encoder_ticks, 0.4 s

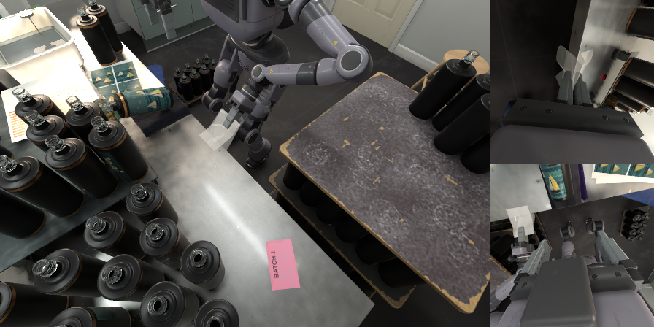R joints 118 0 -97 78 -62 89 -104, 401 47 299, 0 0 -100, 0 -100 0, 94. L joints 33 80 -82 138 -9 -59 4, 357 306 41, 74 1 -67, 67 2 74, 8. Torso joints 335. Camera 692 775 705, -35 -39 -85, -76 65 2
3386,2043,944,2931,1347,3065,868,94,2420,2955,1110,3624,1947,1375,2097,8,335

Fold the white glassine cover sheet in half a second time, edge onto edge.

3386,2043,944,2931,1347,3065,868,94,2539,2966,1172,3632,2354,1345,1879,6,335
